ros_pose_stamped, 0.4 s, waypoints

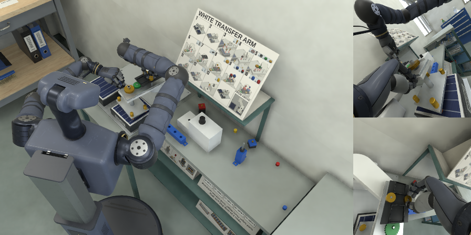R 596 -102 998, 0 0 -100, 47 -88 0, 15, tips 16 31 125, 24 60 125, 6 61 125, -10 40 66, -21 39 59. L 553 50 924, -9 -60 -80, 12 79 -60, 0, tips 11 -39 124, 22 -44 123, 6 -50 125, -10 -41 61, -22 -40 55. Base. Camera -496 -497 2101, 61 15 -78, 22 -98 -2
right_pose: {position: {x: 0.5962, y: -0.1018, z: 0.9978}, orientation: {x: 0.971, y: 0.240, z: -0.001, w: 0.000}}
right_gripper: {position: 0.0149}
right_thumb: {thumb_x: 0.0158, thumb_y: 0.0309, thumb_z: 0.1255}
right_index: {index_x: 0.0240, index_y: 0.0605, index_z: 0.1254}
right_middle: {middle_x: 0.0060, middle_y: 0.0611, middle_z: 0.1255}
right_ring: {ring_x: -0.0100, ring_y: 0.0405, ring_z: 0.0660}
right_little: {little_x: -0.0209, little_y: 0.0392, little_z: 0.0595}
left_pose: {position: {x: 0.5525, y: 0.0502, z: 0.9239}, orientation: {x: -0.069, y: -0.946, z: 0.317, w: 0.022}}
left_gripper: {position: 0.0000}
left_thumb: {thumb_x: 0.0114, thumb_y: -0.0386, thumb_z: 0.1242}
left_index: {index_x: 0.0221, index_y: -0.0440, index_z: 0.1230}
left_middle: {middle_x: 0.0060, middle_y: -0.0498, middle_z: 0.1250}
left_ring: {ring_x: -0.0097, ring_y: -0.0407, ring_z: 0.0609}
left_little: {little_x: -0.0215, little_y: -0.0403, little_z: 0.0553}
base: {forward: 0.0000, left: 0.0000, turn_left: 0.000}

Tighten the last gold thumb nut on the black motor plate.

right_pose: {position: {x: 0.5953, y: -0.1000, z: 0.9992}, orientation: {x: 0.775, y: 0.631, z: -0.003, w: -0.002}}
right_gripper: {position: 0.0150}
right_thumb: {thumb_x: 0.0149, thumb_y: 0.0315, thumb_z: 0.1251}
right_index: {index_x: 0.0245, index_y: 0.0609, index_z: 0.1253}
right_middle: {middle_x: 0.0060, middle_y: 0.0617, middle_z: 0.1253}
right_ring: {ring_x: -0.0100, ring_y: 0.0405, ring_z: 0.0661}
right_little: {little_x: -0.0206, little_y: 0.0392, little_z: 0.0595}
left_pose: {position: {x: 0.5508, y: 0.0476, z: 0.9231}, orientation: {x: -0.069, y: -0.946, z: 0.316, w: 0.022}}
left_thumb: {thumb_x: 0.0124, thumb_y: -0.0437, thumb_z: 0.1229}
left_index: {index_x: 0.0233, index_y: -0.0486, index_z: 0.1249}
left_middle: {middle_x: 0.0065, middle_y: -0.0483, middle_z: 0.1243}
left_ring: {ring_x: -0.0098, ring_y: -0.0404, ring_z: 0.0615}
left_little: {little_x: -0.0213, little_y: -0.0403, little_z: 0.0552}
base: {forward: 0.0001, left: 0.0000, turn_left: 0.001}
